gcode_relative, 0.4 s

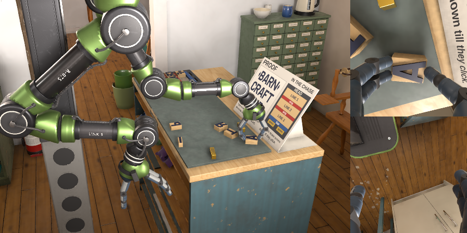R 108 -226 96, 27 -3 -96, 96 -11 27, 126, tips 0 -75 146, 12 74 147, -12 74 147. L 641 99 38, 0 0 -100, 91 -41 0, 45, tips 0 31 145, 12 -31 147, -12 -31 146. Base. Camera -71 -1158 876, 25 85 -47, 96 -29 -1

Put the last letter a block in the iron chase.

T2 G91 G1 X1.0 Y0.4 Z24.6 A0.0 B0.0 C0.0 S30.4
T2 M100 (thumb) 0.0 -1.1 0.1
T2 M100 (middle) 0.0 1.0 -0.1
